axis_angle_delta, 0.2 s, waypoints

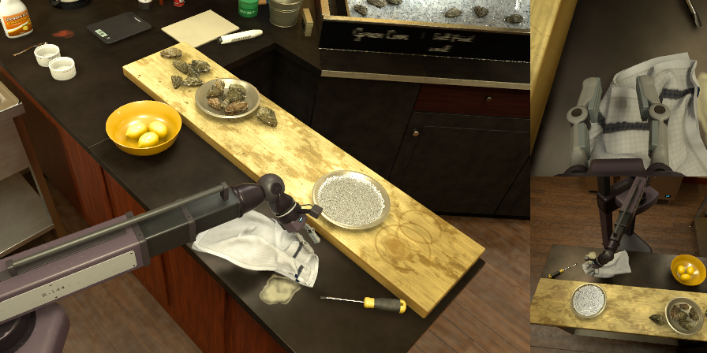R 335 -704 24, -34 -62 -70, -88 47 1, 28. Camera -454 -525 1093, 69 -3 -72, 2 -100 6

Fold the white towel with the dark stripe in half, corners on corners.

position: 0.2 0.4 -1.1; rotation: 0.70 -0.53 -0.48 5.2; gripper: 3.1
